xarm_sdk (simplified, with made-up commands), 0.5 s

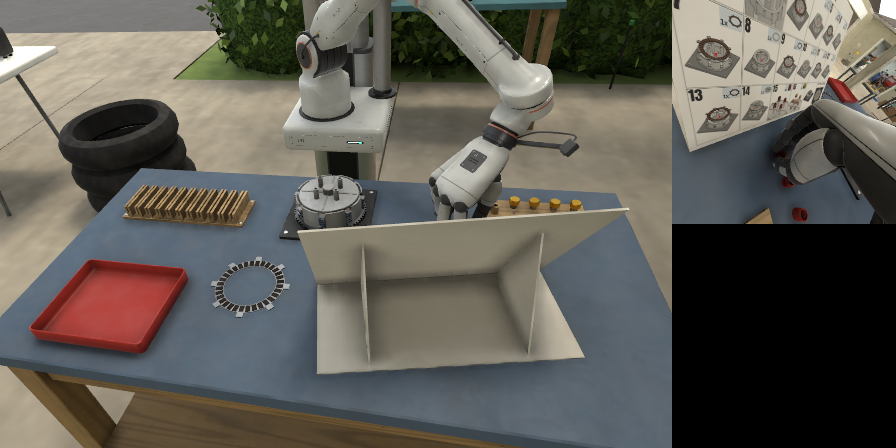R 602 397 25, 0 -1 -100, 70 -71 0, 7, tips 21 52 176, 34 79 178, 9 81 177, -14 58 83, -30 58 75. Base. Camera 1304 316 636, -75 -19 -64, -19 98 -7
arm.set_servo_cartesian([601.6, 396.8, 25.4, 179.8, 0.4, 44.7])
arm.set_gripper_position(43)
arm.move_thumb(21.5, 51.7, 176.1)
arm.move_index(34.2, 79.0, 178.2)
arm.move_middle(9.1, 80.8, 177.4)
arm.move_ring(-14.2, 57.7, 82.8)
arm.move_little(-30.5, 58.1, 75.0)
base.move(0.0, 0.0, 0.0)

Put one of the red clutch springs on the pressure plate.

arm.set_servo_cartesian([601.0, 393.4, 53.4, 179.8, 0.4, 44.7])
arm.set_gripper_position(0)
arm.move_thumb(23.0, 63.5, 172.3)
arm.move_index(32.7, 72.5, 175.8)
arm.move_middle(8.8, 76.6, 175.5)
arm.move_ring(-14.4, 60.4, 79.8)
arm.move_little(-30.8, 59.8, 72.4)
